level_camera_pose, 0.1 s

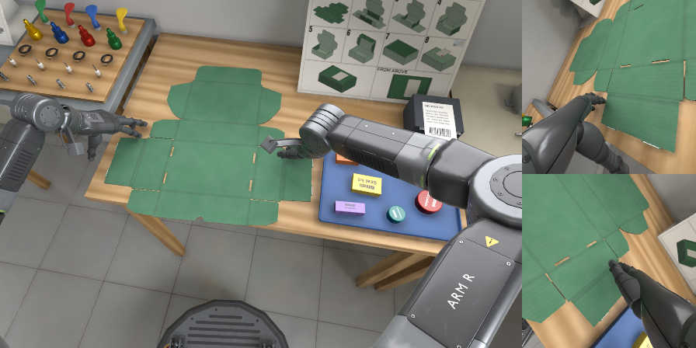R 92 693 347, 8 91 -41, -17 42 89, 30, tips 56 104 74, 27 144 97, 4 154 101, -18 145 97, -39 120 89. L -408 712 455, -19 98 -3, -74 -17 -65, 96, tips 15 12 123, 23 -121 117, 4 -151 105, -14 -123 115, -32 -111 98. Base. Camera 1528, -1 89 46, 100 1 0
R523673337508591459483542589030t500500500i500500500m500500500r500500500l500500500 L398678364481598497426483435096t500500500i500500500m500500500r500500500l500500500 B500500500

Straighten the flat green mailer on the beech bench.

R522673333508591458484542589030t500501499m500499502l499502497 L398678361480598497425483436096i501505503
